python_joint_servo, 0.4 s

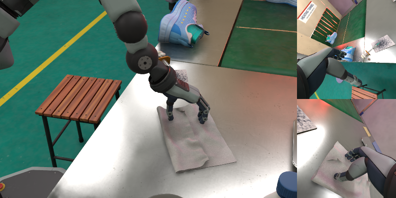R joints 126 -10 -43 120 -31 23 14, 474 -378 14, 1 0 -100, 91 -41 1, 60, tips 13 3 104, 17 75 105, 4 76 105, -10 76 102. L joints 159 -5 60 105 51 -23 20, 434 -49 235, 0 0 -100, -100 0 0, 81, tips 13 10 103, 18 -89 104, 3 -89 105, -11 -90 102. Torso joints 631. Camera 130 -946 543, 32 75 -58, 90 -43 -5
right.servo_j([2.198, -0.173, -0.743, 2.092, -0.540, 0.399, 0.248])
right.gripper.move(0.060)
right.move_thumb(0.013, 0.003, 0.104)
right.move_index(0.017, 0.075, 0.105)
right.move_middle(0.004, 0.076, 0.105)
right.move_ring(-0.010, 0.076, 0.102)
left.servo_j([2.783, -0.084, 1.051, 1.836, 0.885, -0.407, 0.341])
left.gripper.move(0.081)
left.move_thumb(0.013, 0.010, 0.103)
left.move_index(0.018, -0.089, 0.104)
left.move_middle(0.003, -0.089, 0.105)
left.move_ring(-0.011, -0.090, 0.102)
torso.move(0.631)

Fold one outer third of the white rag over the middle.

right.servo_j([2.194, -0.171, -0.741, 2.089, -0.537, 0.402, 0.248])
right.move_middle(0.004, 0.075, 0.105)
right.move_ring(-0.010, 0.076, 0.103)
left.servo_j([2.783, -0.085, 1.051, 1.835, 0.885, -0.407, 0.341])
